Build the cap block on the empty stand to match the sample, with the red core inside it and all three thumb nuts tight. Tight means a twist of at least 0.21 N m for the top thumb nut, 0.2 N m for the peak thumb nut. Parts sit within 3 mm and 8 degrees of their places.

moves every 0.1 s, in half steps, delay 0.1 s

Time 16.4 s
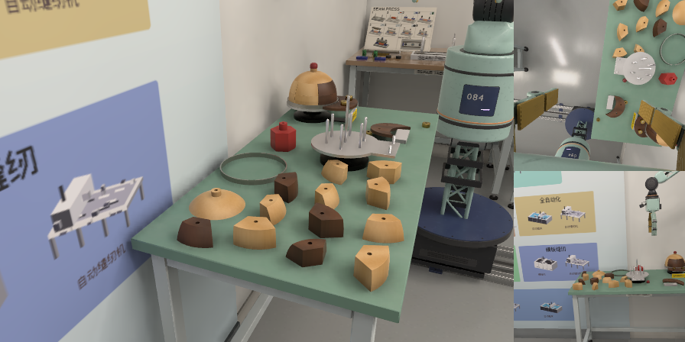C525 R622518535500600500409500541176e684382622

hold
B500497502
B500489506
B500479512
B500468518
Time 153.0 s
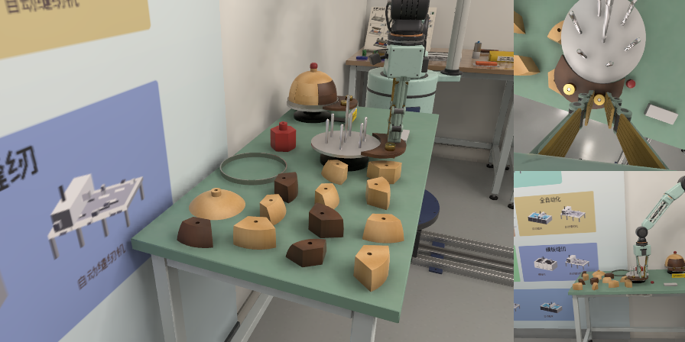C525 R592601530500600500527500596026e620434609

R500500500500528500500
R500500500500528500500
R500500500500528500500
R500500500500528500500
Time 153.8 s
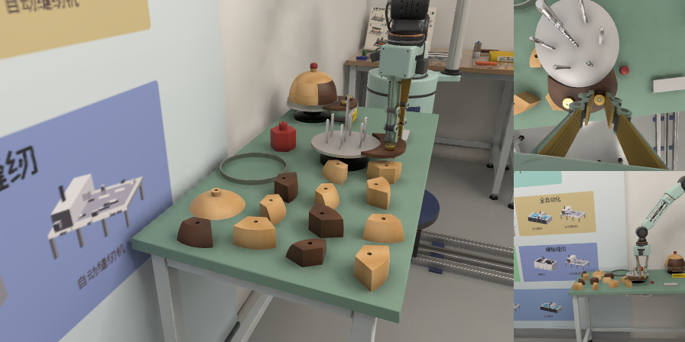C525 R592601530500600500564500576026e620434610

hold
R501500498500502500513
hold
hold
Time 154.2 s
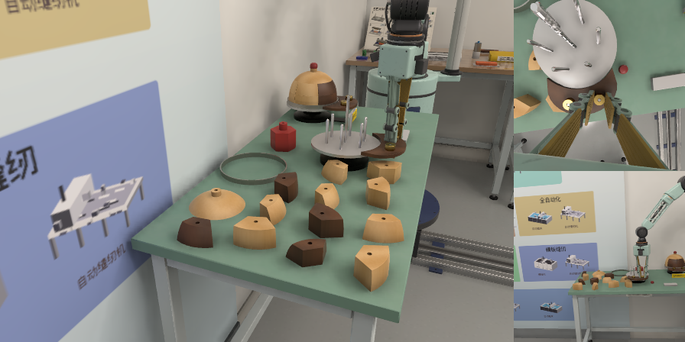C525 R592601530500600501566499575026e620434609

hold
hold
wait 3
R498484499500498500500
R497470495500492500500
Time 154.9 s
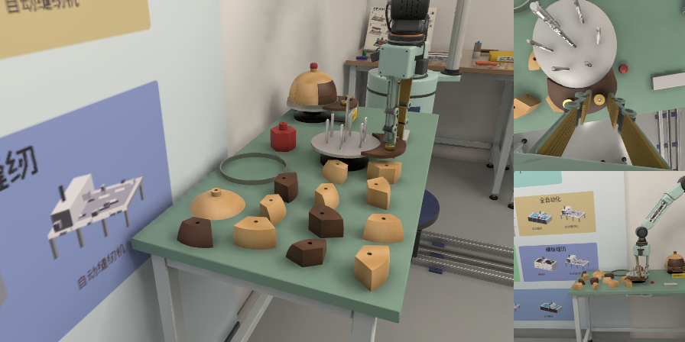C525 R593601530500600500566499575039e620434609

R492464485500478500500
R488472471500464500500
R482484460500450500500
R480496453500440500500
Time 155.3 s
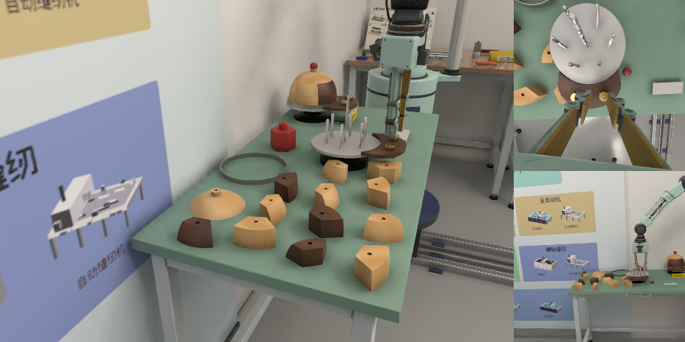C525 R591595527500600500554500584039e621433611

R478504452500438500500
R480506456499442502500
R485504466497456500500
R490504478497472500500
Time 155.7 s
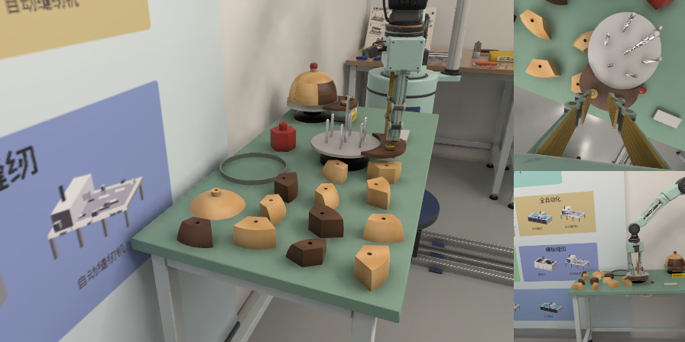C525 R586594517500600501510499599039e618439605

R494508489
R500514497499498502500
R500522500
R502524501
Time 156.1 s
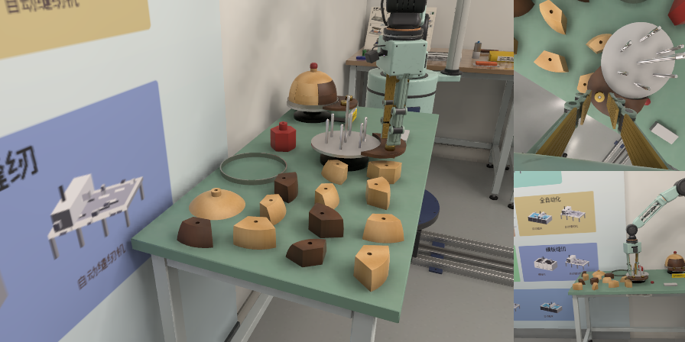C525 R585596514500600500497500600039e617441602

R500520500
R500512500
R500508500
R500504500500500500461
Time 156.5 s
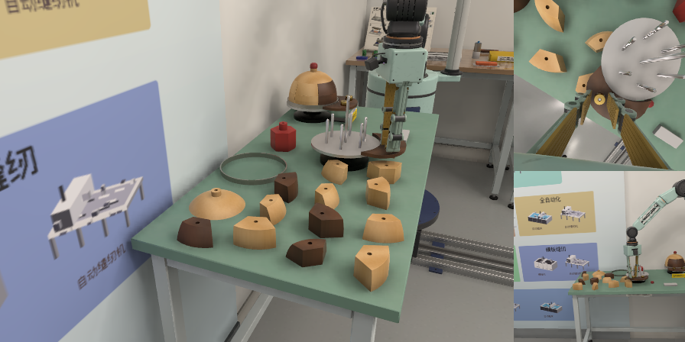C525 R585601514500600500498500600039e616443601

R500502500
hold
hold
hold
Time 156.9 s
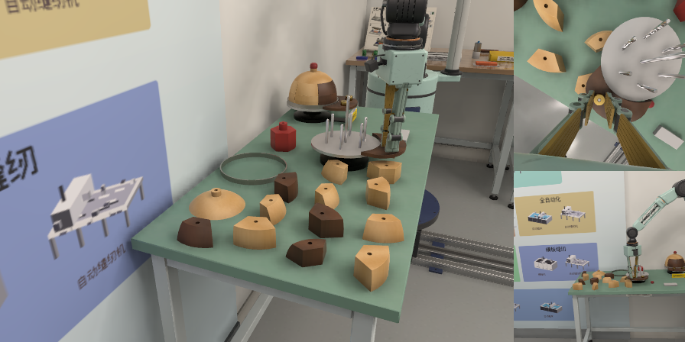C525 R585601514500600500498500600026e616443600

hold
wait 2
R501500498500514500500
R501500498500530500500
R500500500500536500500
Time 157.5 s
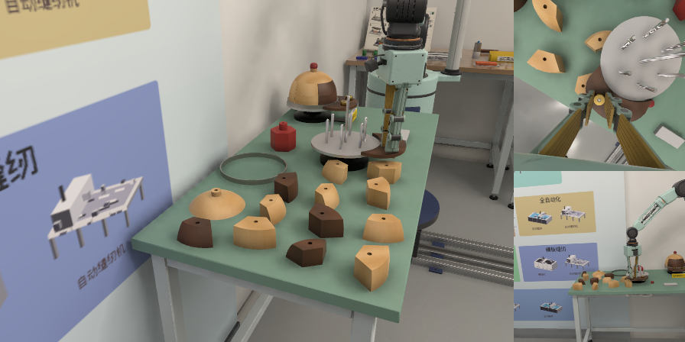C525 R585601514500600500501500600025e616443600

R498500499498534499500
R500500500500486500500
hold
hold
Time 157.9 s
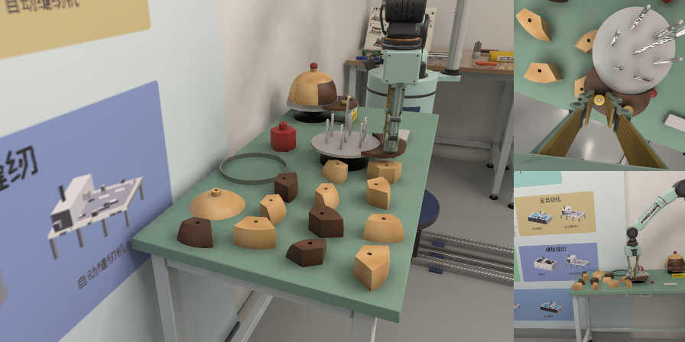C525 R585601514500600500512500599026e616443601

hold
hold
R500500500500500500513
hold
hold
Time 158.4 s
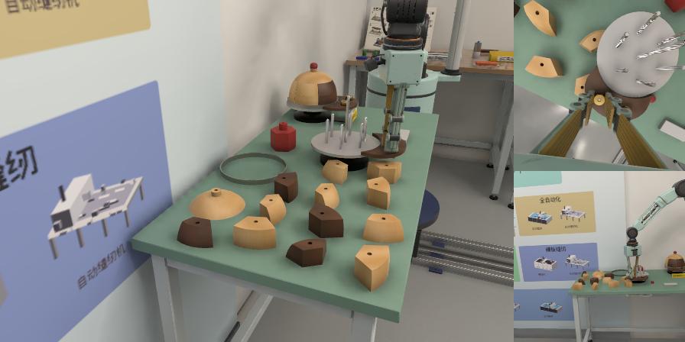C525 R585601514500600501508499600026e616443600

hold
hold
hold
R498490499
R496474499
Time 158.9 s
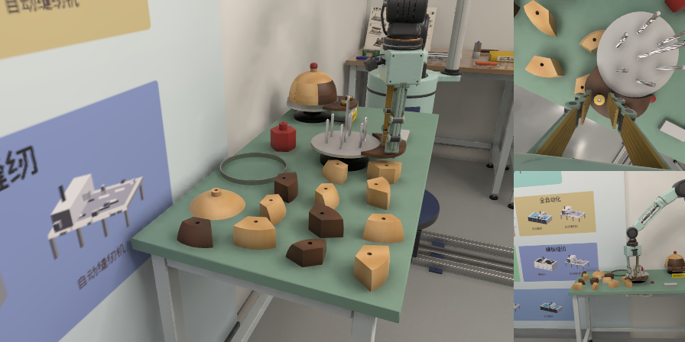C525 R585601514500600501508499600038e616443600

R483450498500500500476
R464428495
R440424493
R420436488
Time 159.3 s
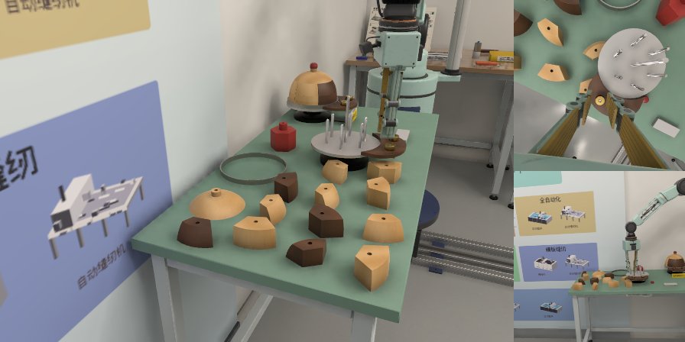C525 R579588513500600500508500600028e616440604

R401468485
R393504486
R387530483
R387540483
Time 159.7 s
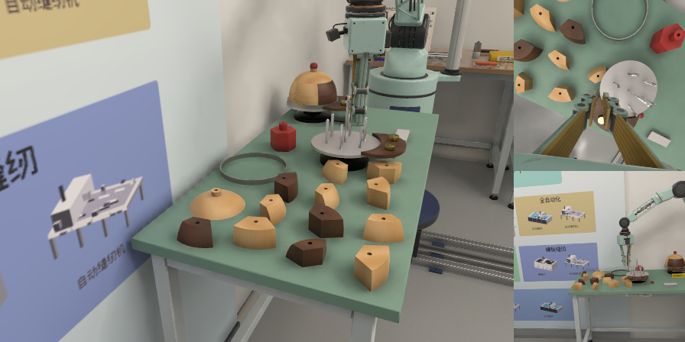C525 R558583510501600501508499600014e606444604

R387542483
R387544483
R387546483497498503500
R386546485
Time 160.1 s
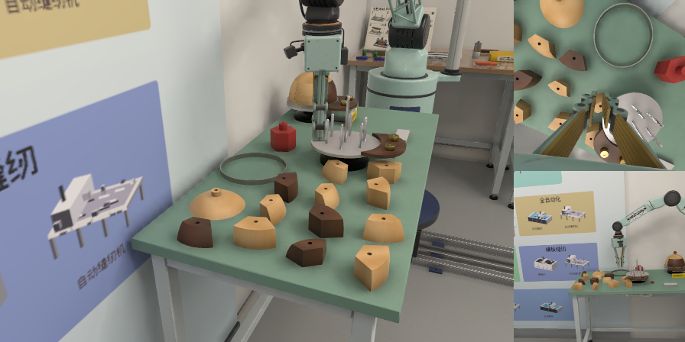C525 R533592506502600502508498600014e590458598

R384546484
R387546483
R390546483
R397548484
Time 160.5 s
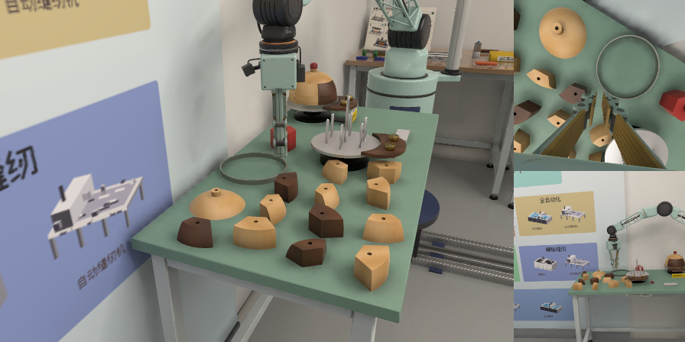C525 R509601503502600502507498600014e574477594

R416544487
R443538492
R471524496
hold
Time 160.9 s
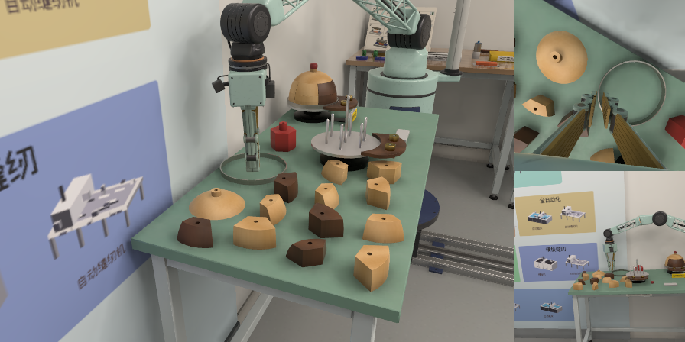C525 R493609501502600501507499600014e563496591

R498504499
hold
hold
hold
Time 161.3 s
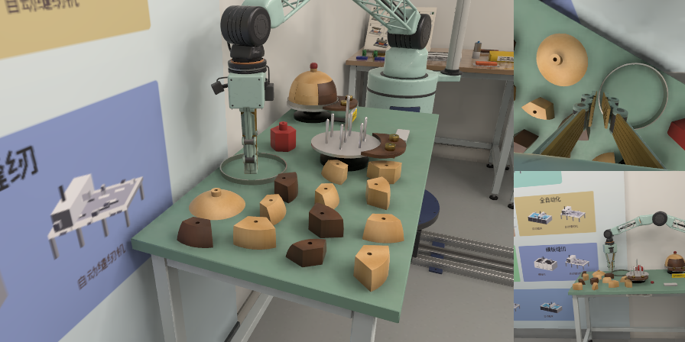C525 R493610501500600501507499600015e563496591

R498514499
R497528500
R497536500
R499532502
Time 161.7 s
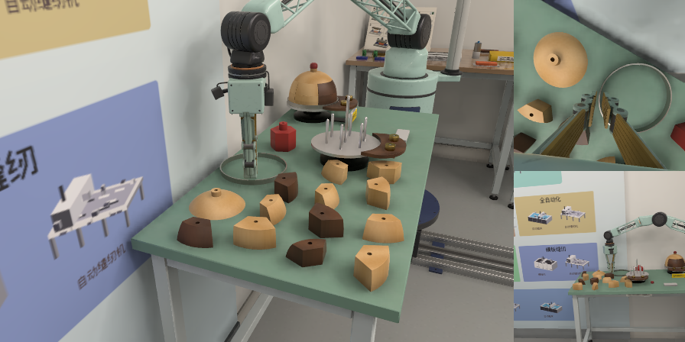C525 R492614501500600501507499600014e562497590

R500528500
R500520500
R500512500
R500506500
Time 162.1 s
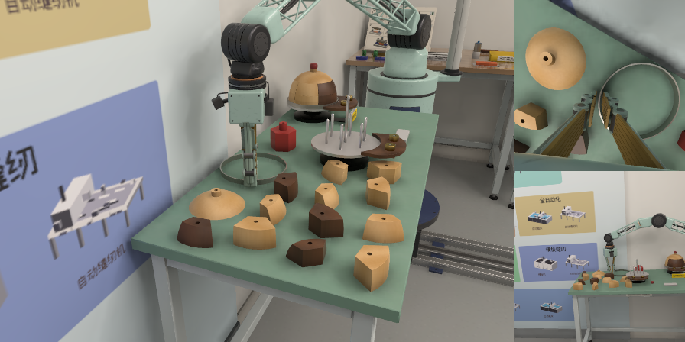C525 R492619501500600500507500600014e562500589

hold
hold
R500502500500498500485
hold
hold
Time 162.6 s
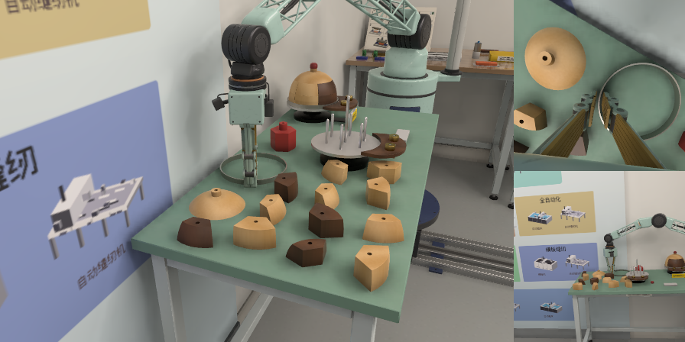C525 R492619501500600500507500600014e562500589

hold
hold
hold
hold
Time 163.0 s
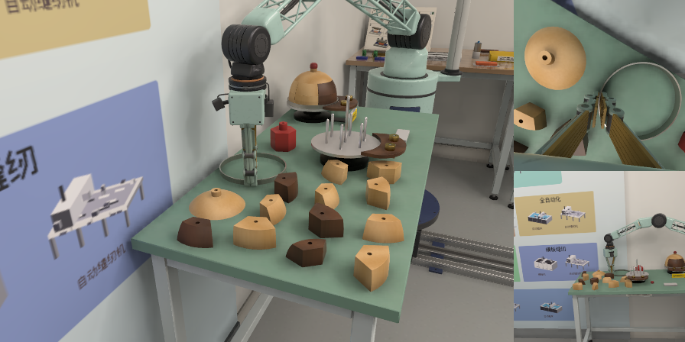C525 R492620501500600500506500600003e562500589

hold
R500482500
R501460498
R511428502
R524410505
R543402508
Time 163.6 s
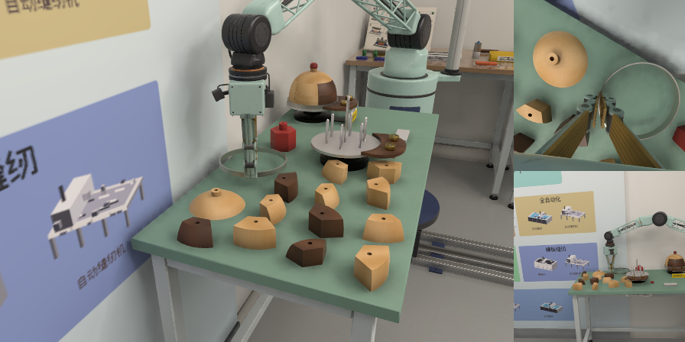C525 R493612501500600499507501600003e563495591

R559406512
R569408512
R570410514
R570410514
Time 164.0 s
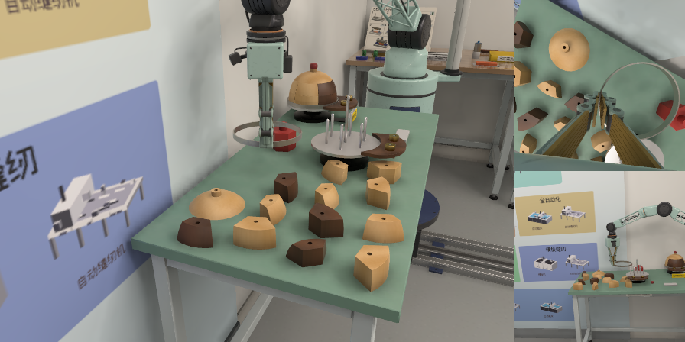C525 R505591503499600498507502600003e573475596

R569410512
R569410512
R572412512
R575418512503502497500
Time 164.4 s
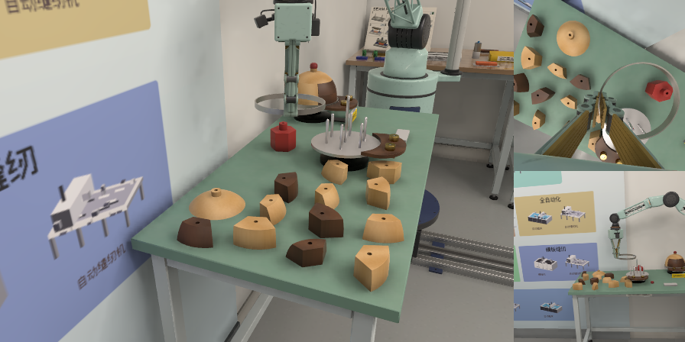C525 R520571506499600499507501600003e585458602

R576430513
R579468513
R576512513
R566558510
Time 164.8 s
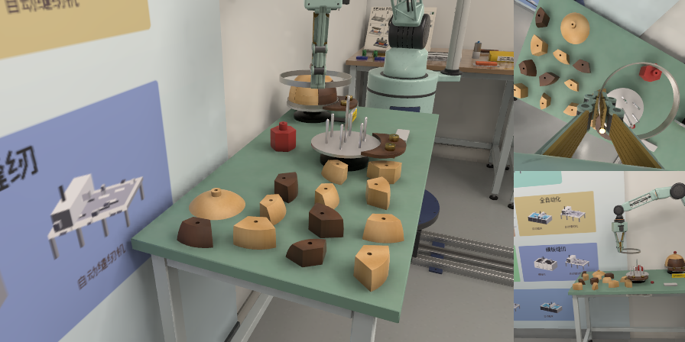C525 R537558509499600498508502600003e596444609

R556584509
R550598509
R547598510
R543596508
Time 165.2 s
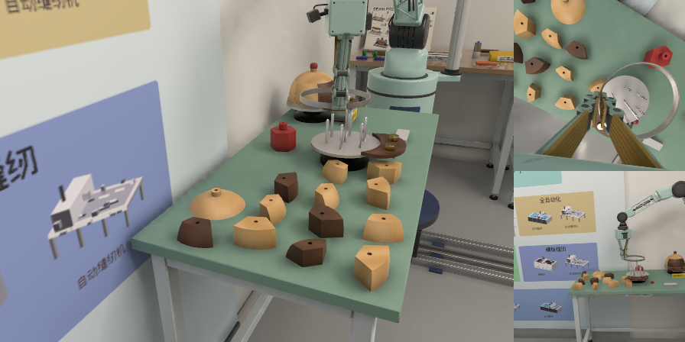C525 R550575511500600499507501600003e601443607

R537590506
R524568505
R512544505
R503518503
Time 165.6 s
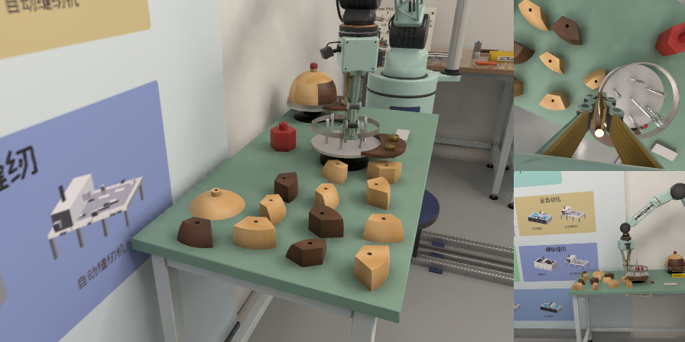C525 R558595512499600499507501600003e603447602

hold
R500498500503500500500
hold
hold
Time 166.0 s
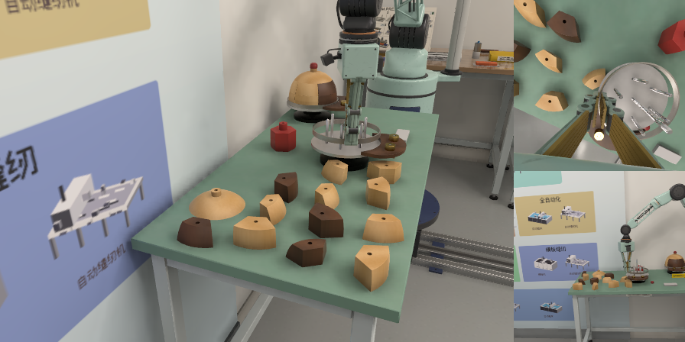C525 R558597512500600500507500600003e602448601

R500502500503500500500
R500508500
R500512500506500500500
R500512500506500500500
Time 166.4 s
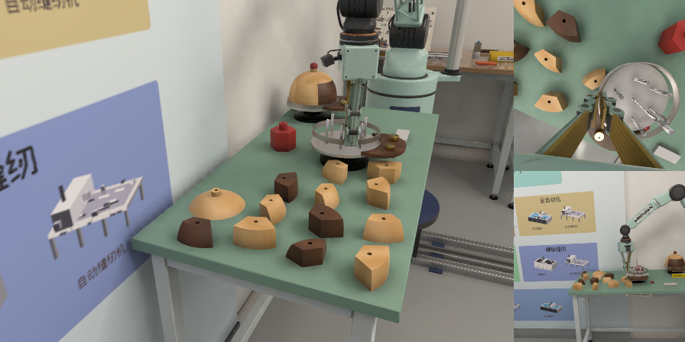C525 R558598512500600501508499600003e602449600

R500512497
R500514500
R500514500
R500514500
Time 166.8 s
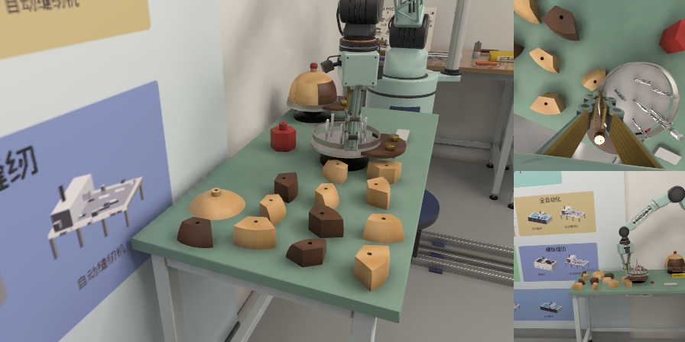C525 R558601512500600503508497600003e601452598

R500512500
R500510500
R500506500
R502504501
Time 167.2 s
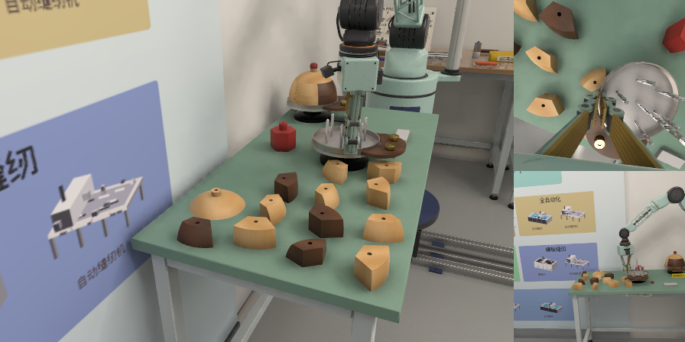C525 R558604512500600503508497600003e601453597

hold
R500500500
hold
hold
R499500502
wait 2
